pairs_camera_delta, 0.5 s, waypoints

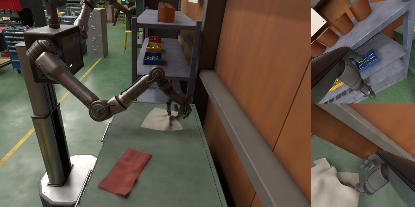R 112 55 1067, -4 88 47, 98 12 -15, 56, tips 18 19 148, 28 93 149, 8 93 149, -12 48 79, -26 46 71. L -257 -621 1594, -5 88 47, -100 -5 0, 114, tips 18 13 147, 25 -124 148, 5 -125 149, -15 -125 145, -33 -123 122. Camera 1707, 5 -88 -47

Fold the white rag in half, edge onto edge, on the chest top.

R: position x=+0 y=-13 z=+43 rotation rx=+0.1 ry=-1.4 rz=-0.6 grip=-12 thumb thumb_x=+0 thumb_y=+7 thumb_z=+0 index index_x=+0 index_y=-6 index_z=+0 middle middle_x=+0 middle_y=-6 middle_z=+0 ring ring_x=+0 ring_y=+0 ring_z=+0 little little_x=+0 little_y=+0 little_z=+0 | L: position x=+0 y=+0 z=+0 rotation rx=+0.0 ry=+0.0 rz=-0.1 thumb thumb_x=+0 thumb_y=+0 thumb_z=+0
